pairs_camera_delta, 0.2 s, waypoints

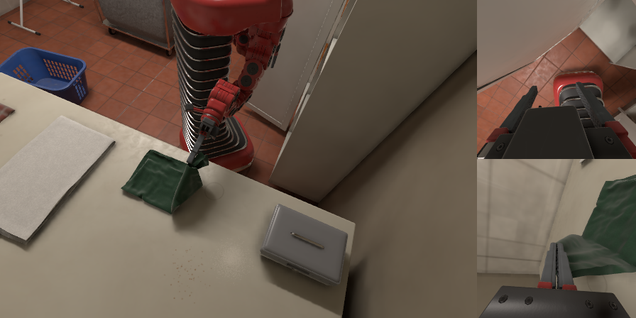R -152 2 793, -40 88 -27, -22 19 96, 2. L 207 -650 1679, -12 52 84, 38 81 -45, 80. Camera 1750, 12 -52 -84

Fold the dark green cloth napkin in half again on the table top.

R: position x=-2 y=-2 z=-1 rotation rx=-0.5 ry=+1.0 rz=+0.0 grip=+1 | L: position x=+0 y=+0 z=+0 rotation rx=-0.1 ry=+0.0 rz=+0.0
